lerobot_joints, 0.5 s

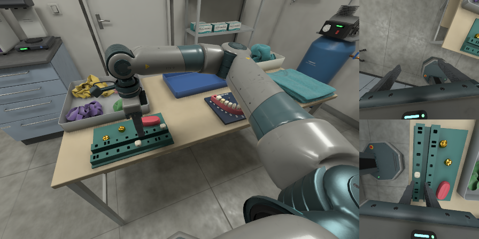R joints 93 27 -83 113 -85 97 7, 524 -76 107, 0 -1 -100, 98 -19 0, 33. L joints 117 71 -85 116 113 -113 69, 441 423 264, 0 0 -100, 33 -94 0, 128. Torso joints 627. Base. Head -28 44. Camera 128 -36 516, 64 -34 -69, -46 -89 0
{"right_j1.pos": 92.9, "right_j2.pos": 27.3, "right_j3.pos": -83.1, "right_j4.pos": 113.0, "right_j5.pos": -84.7, "right_j6.pos": 97.0, "right_j7.pos": 7.1, "right_grip.pos": 26, "left_j1.pos": 117.1, "left_j2.pos": 71.4, "left_j3.pos": -85.0, "left_j4.pos": 116.3, "left_j5.pos": 112.7, "left_j6.pos": -113.2, "left_j7.pos": 69.4, "left_grip.pos": 100, "t1.pos": 627.0, "forward.pos": 0.0, "left.pos": 0.0, "turn_left.pos": 0.0, "pan.pos": -27.6, "tilt.pos": 43.8}

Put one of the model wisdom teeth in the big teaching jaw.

{"right_j1.pos": 91.1, "right_j2.pos": 24.5, "right_j3.pos": -83.9, "right_j4.pos": 113.1, "right_j5.pos": -87.0, "right_j6.pos": 95.7, "right_j7.pos": 5.2, "right_grip.pos": 26, "left_j1.pos": 117.1, "left_j2.pos": 71.4, "left_j3.pos": -84.9, "left_j4.pos": 116.3, "left_j5.pos": 112.8, "left_j6.pos": -113.1, "left_j7.pos": 69.5, "left_grip.pos": 100, "t1.pos": 627.0, "forward.pos": 0.0, "left.pos": 0.0, "turn_left.pos": 0.0, "pan.pos": -27.5, "tilt.pos": 43.7}
